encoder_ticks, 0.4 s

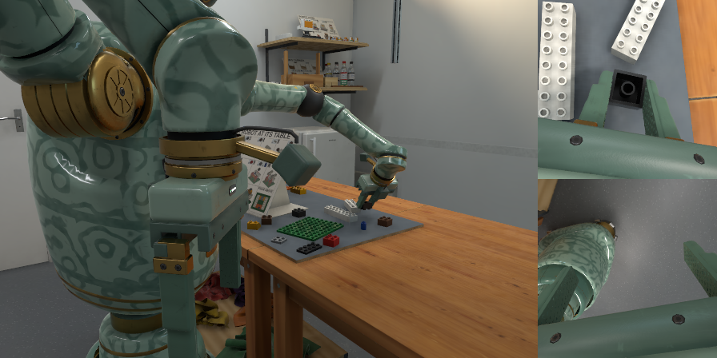R joints 14 137 -24 144 125 -50 46, 294 -373 205, 0 0 -100, 0 -100 0, 110. L joints 102 55 -129 70 -134 99 -69, 462 582 52, -31 54 -78, 87 50 0, 31. Torso joints 256. Base. Camera 414 -681 386, -20 96 -20, 98 20 -1
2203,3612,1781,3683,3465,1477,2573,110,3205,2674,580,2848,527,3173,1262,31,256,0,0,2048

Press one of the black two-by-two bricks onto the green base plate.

2203,3612,1781,3683,3465,1477,2573,110,3237,2794,666,2985,601,3132,1324,21,256,0,0,2048
